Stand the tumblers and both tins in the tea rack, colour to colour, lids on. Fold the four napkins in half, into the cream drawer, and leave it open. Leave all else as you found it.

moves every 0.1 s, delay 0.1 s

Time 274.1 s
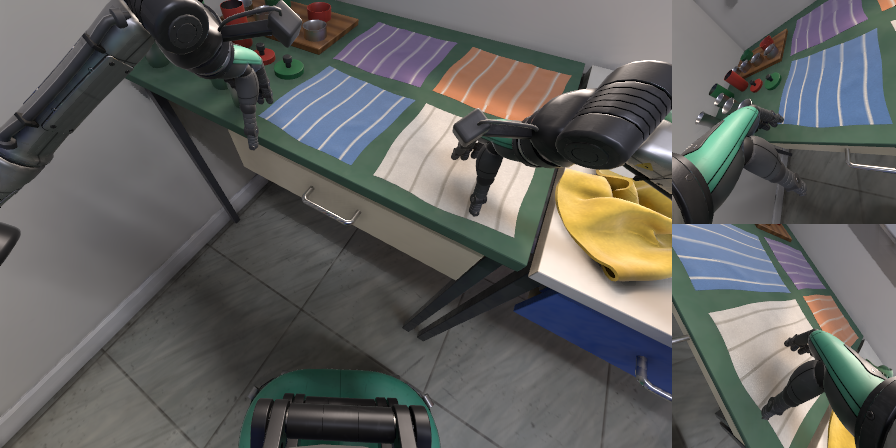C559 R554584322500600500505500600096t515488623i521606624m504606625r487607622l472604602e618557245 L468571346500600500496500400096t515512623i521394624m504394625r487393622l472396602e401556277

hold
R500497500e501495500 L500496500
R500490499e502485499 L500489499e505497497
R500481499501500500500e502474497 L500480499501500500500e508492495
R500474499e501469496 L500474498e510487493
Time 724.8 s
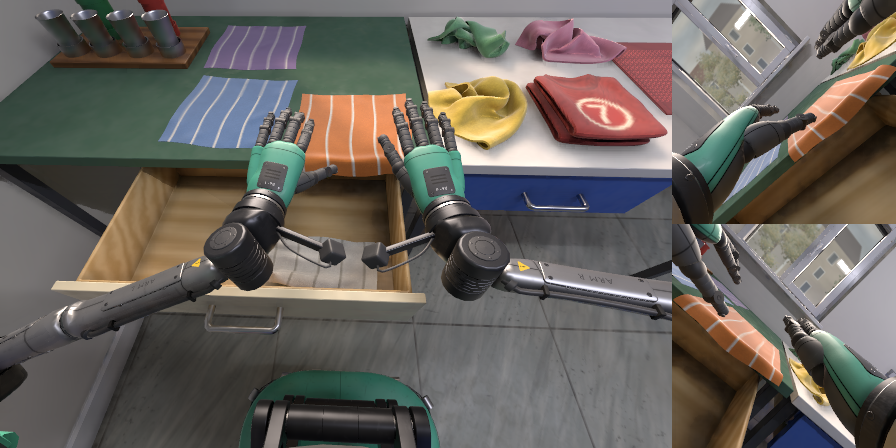C559 R530586329503573568486433573030t555604575i527643596m504653602r482645598l460623585e614558252 L483586332502573568479567429064t570457613i523380618m504374621r485370611l464383592e397578252

Lt461537504i499509504m499513503r502519508l505509507
R499500500 Lt484518497
Lt491507498m500502500
R500500500t503498500i500499502
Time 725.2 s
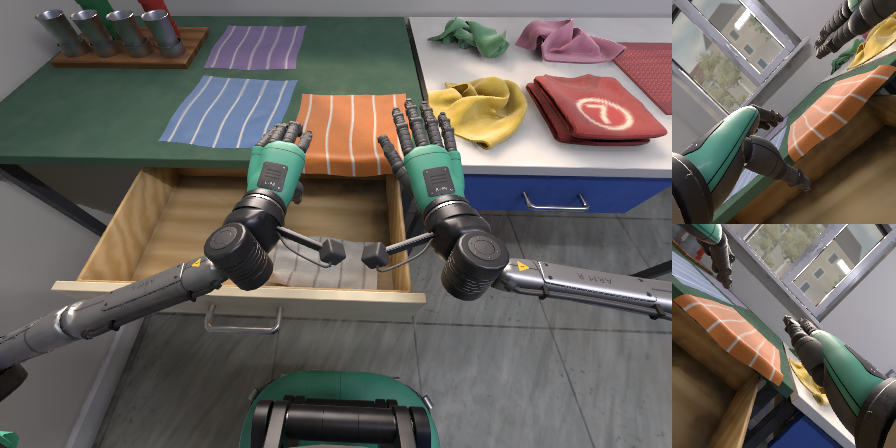C559 R530586329503573568486433573030t555604575i527643596m504653602r482645598l460623585e614558252 L483586332502573568479567429096t521510624i521393624m504393626r487393621l471396602e397578252

Rt519482511i498491511m500493506r501498502 Ll501500500
Rt522453529i497482517m500481515r502489510l502497504
Rt499426544i495468523m500467519r503480516l504494507 Lt499500500
Rt456413538i497476515m500465514r504474517l508488512
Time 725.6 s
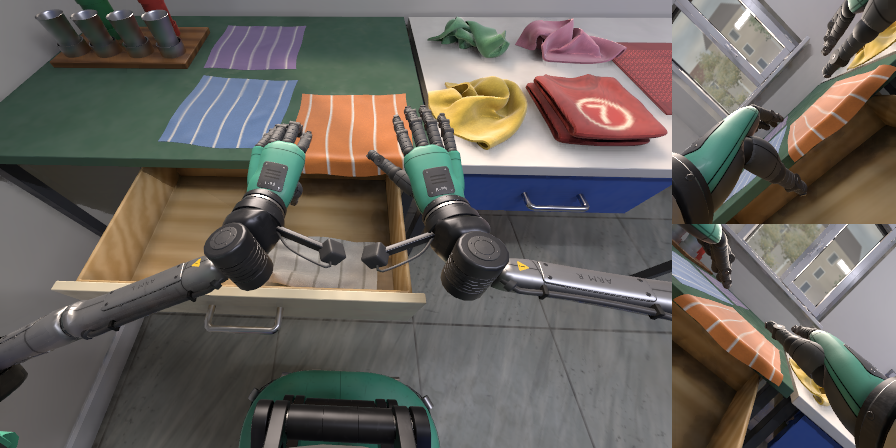C559 R530586329503573568486433573047t577572595i524628612m504639614r484637605l462621587e614558252 L483586332502573568479567429096t516512623i521394624m504394626r487393621l472396602e397578251

Rt442431519i498484507m500475507r503481511l509487512
Rt460465504m500487502r502486506l506490508
Rt485483497m500495501r501490504l503496503
Rt494492498l502497502
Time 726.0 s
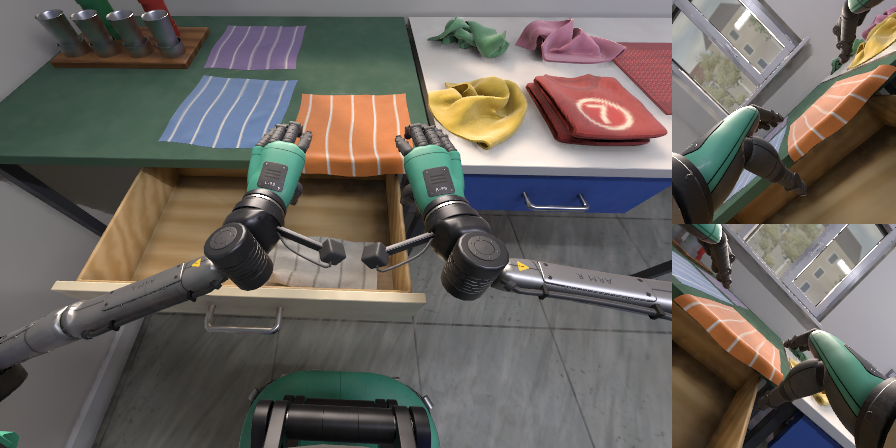C559 R530586329503573568486433573096t521494625i521602625m504607625r487612620l470607600e614558252 L483586332502573568479567429096t515512623i521394624m504394626r487393621l472396602e397578251

R500500501t494505500i500497500m500494501r500492501l502494504 L500499500501500500500t500496501i500505501m500505499r500506500l500503502
R500500502501500500500t495507501l501495503 L500498500
R499499503502500500500t498513501i500494499m500490500r500491500l500493504 L500498501502500499500t500491501i500509501m500509500r500509500l500507504
R498499504503500500500t499509500i500496498m500489499r500488500l500491504 L500498502503500499500t500488500i500512500m500512500r500512500l500509504
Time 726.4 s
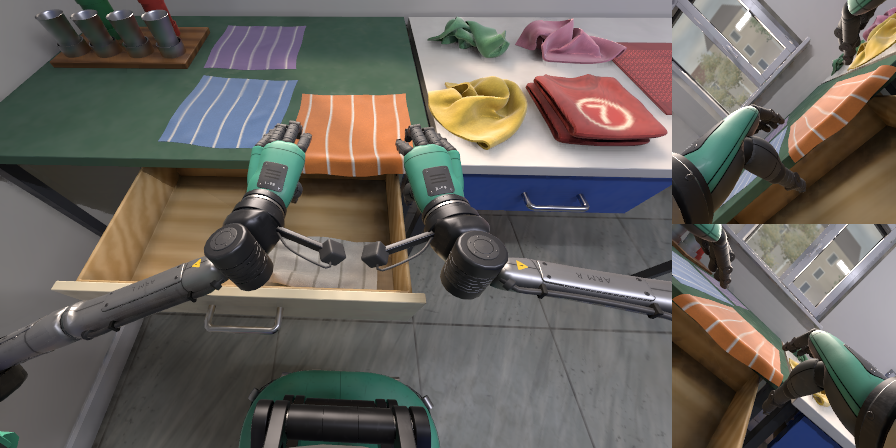C559 R530586330503572569486432572088t515495624i521596627m504601626r488602621l472601604e614558252 L483586332502572569479568430094t515508624i521399625m504399625r488399621l472398604e397578251

R499501505i500495498m500489500r500488500l500489504 L500499503t500488500i500512500m500513500r500513500l501509504
R500503505t500502498i500493499m500488500r500488500l500491503 L501501503t500489500i500511500m500512500r500513500l501508503
R501503504t500503498i500488500m500488500r500488500l500491501 L501503504t500488500i500512500m500512500r500512500l500510502e501499504
R501503504t500509499i500487500m499488500r500488500l500488500 L501505504t500487500i500512500m500512500r500512500l500513501
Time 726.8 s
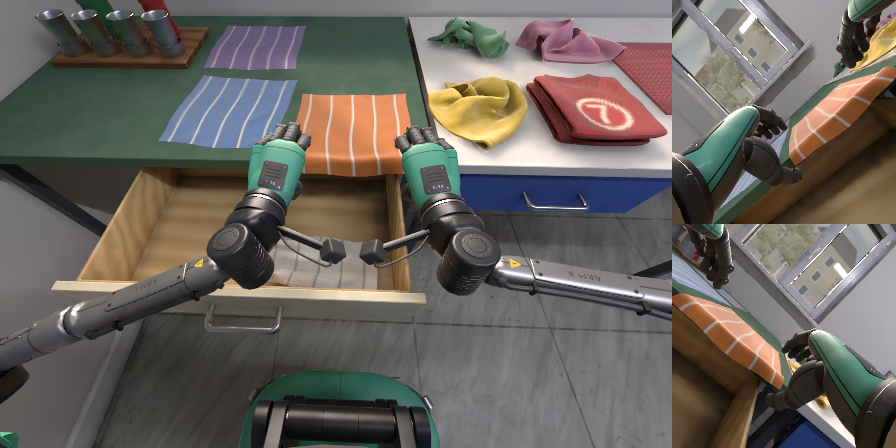C559 R530586332503571570486431570065t515505624i521585625m505583625r488584622l472586609e613559253 L484586333503571571480570431059t515491624i521417626m504417625r488417621l473413610e397578252

R501504505t500512500i500488500m499488500r500488500l500489500 L500505505t500489500i500512500m500512500r500512500l500511500
R501504505t500512500i500489500m500490500r500494500l500495500 L501505505t500490500i500505500m500510500r500505500l500509499
R500504504t500511500i500495500m500495500r500495500l500495500 L500504505t500492500i500505500m500504500r500505500l500503500
R500504504t500510500i500495500m500496500r500495500l500495500 L500504504t500497500i500505500m500504500r500504500l500504500
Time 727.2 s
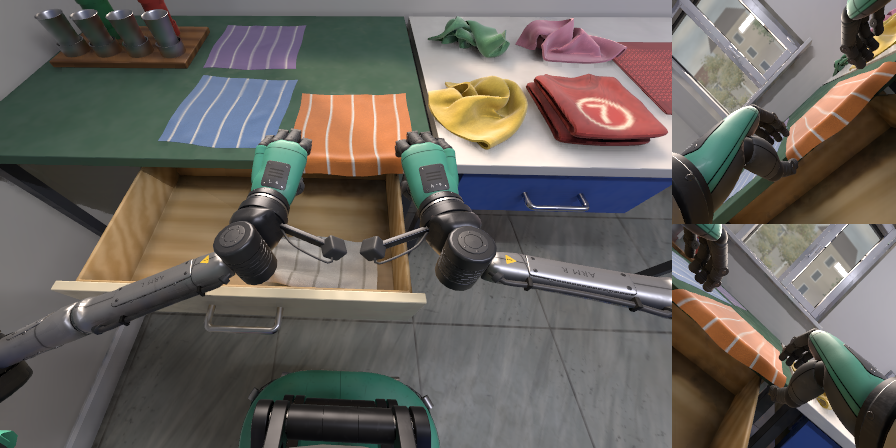C559 R530588334503571571486431570037t515519624i521571625m504571625r488573622l472575609e613559253 L484588335503571571480570431034t515477625i521428625m504430625r488428621l473425609e398579252

R501503503t500503500 L499503503t500501500i500501500m500500501l500504500
R501501502i500499500r500498500 Lt500495499i500503499m500503500
Rt500501500i501500500 Lt500498500i500501500m500501500
Rt501509498i500496499m500498499 Lt500495499i500503499m500502499
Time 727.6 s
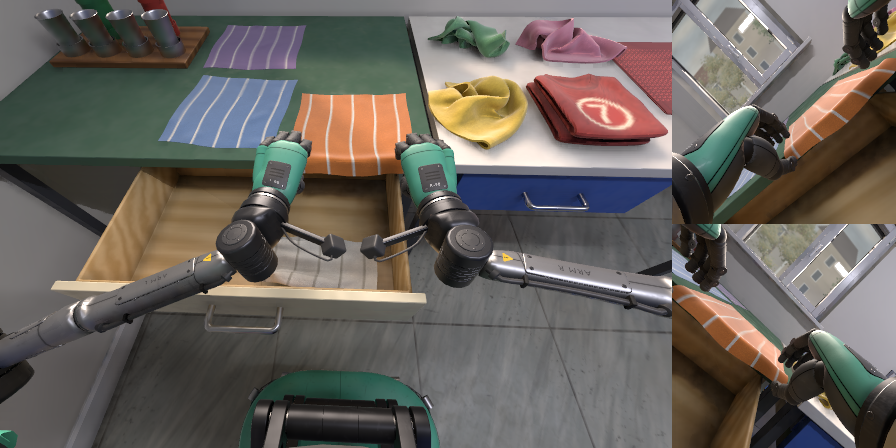C559 R531589335503571570486431571031t515523624i521569625m504568625r488569622l472572609e613560253 L483589336503571571480570431028t515475624i521431625m504431625r488431621l472429609e398579252

Rt500502500i500499500m501500500 Lt500501500i500500501m501500500
Rt500503500i500499500m500499500 Lm500499500
Rt500497501i500502501m500501501 L500500500i500499500m500499500
Rm500501500
Ri500501500
Rt500497500i500502500m500503500r500502500l500502500 Lt500503500i500497500m500497500r500497500l500497500
R499502500t500497500i500503500r500503500 L501502500
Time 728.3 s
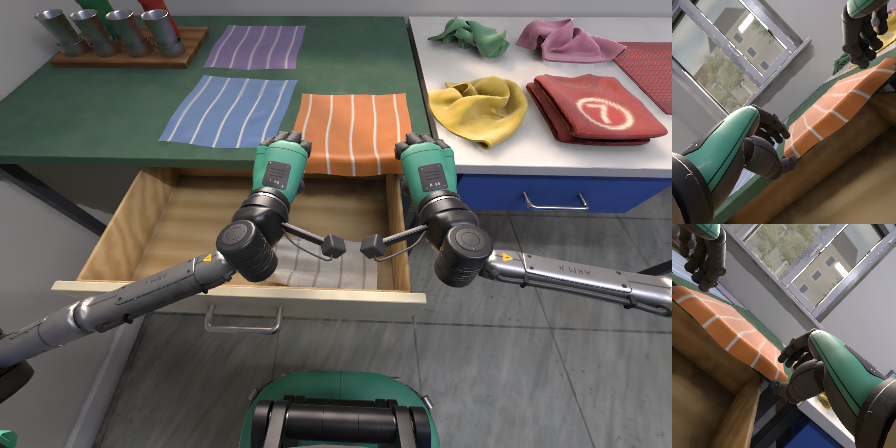C559 R531589335503571571486431570029t515525624i521568625m504568625r488569622l472572609e613560253 L483589336503571571480570431028t515475624i521431625m504431625r488431621l472429609e398579252

R499504501 L501504500t500503500i500497500m500497500r500496500l500497500
R499506501500500501500t500495500i500505500m500505500r500505500l500505500 L501507501t500505500i500496500m500496500r500495500l500495500
R500507502t500498500i500502500m500502500r500502500l500502500 L500507502500500499500t500503500m500497500r500497500l500497500
R500507503t500497500i500503500m500503500r500503500l500503500 L500507503t500503500i500497500m500497500r500498500l500497500
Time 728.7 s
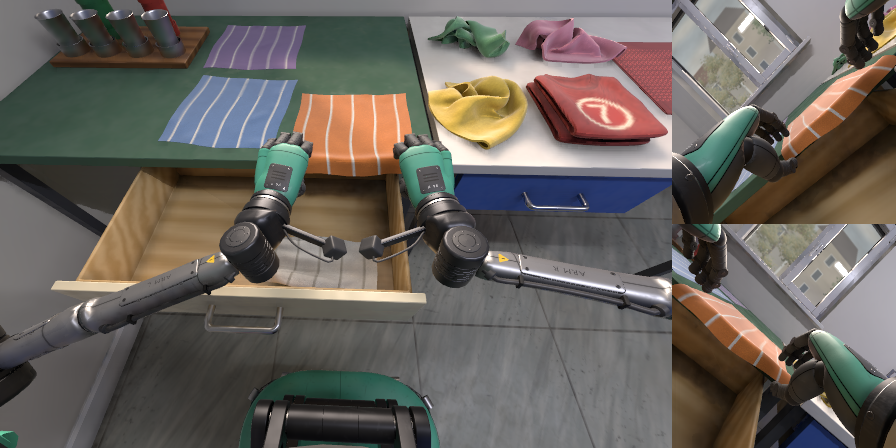C559 R530591335503571571486430570038t515521624i521573626m504573625r488574622l472576609e612560254 L484591337503571571480570431038t515480624i521427625m504426625r488425621l472424609e398579252

R500506504t500498500 L500507504m500499500
R500506504 L500506504
R501506504m500501500 L500505504
R501505504 L500504504
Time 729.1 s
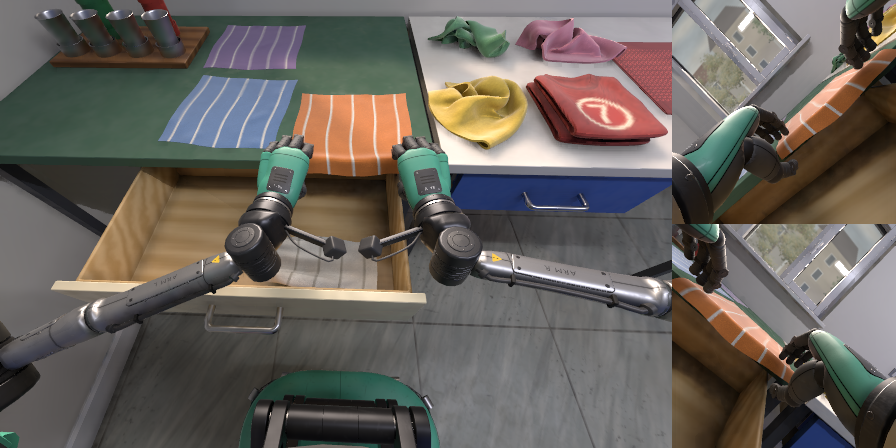C559 R530594337503571570486430571042t515519624i521575626m504575625r488576622l472577609e611562254 L484594338503571571480570431042t515481624i521425625m504425625r488424621l472422609e399580252

R500503503 L500503503
R500502501
hold
hold
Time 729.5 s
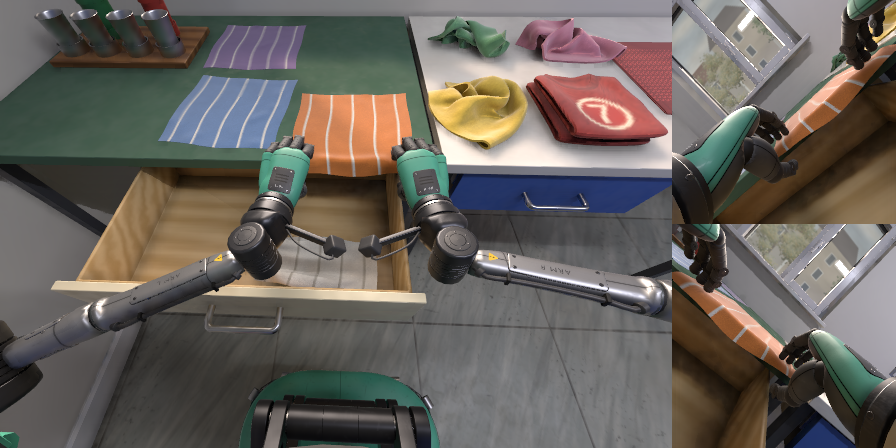C559 R531595338503571571486430570042t515519624i521575626m504575625r488576622l472577609e611562254 L484595339504571571480570431042t515481624i521425625m504425625r488424621l472422609e399580252

hold
R500500500
R500501500 L499501500
L500502500
R499502500 L500502500
L500502500
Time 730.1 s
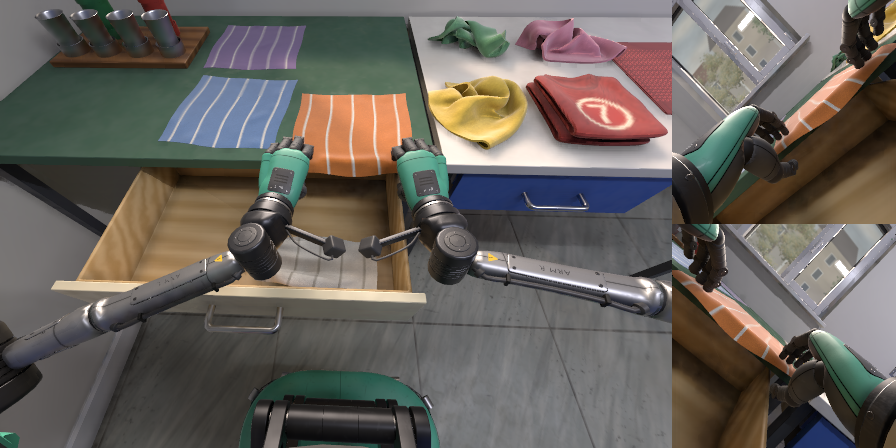C559 R531595338503571571486430570042t515519624i521576626m504575625r488576622l472577609e611562254 L484595339503571571480570431042t515481624i521424625m504425625r488424621l472422609e399580252

R500502500 L500502500
R500502501 L500502501
R500502503 L500502502
R500501504 L500502504i500502500
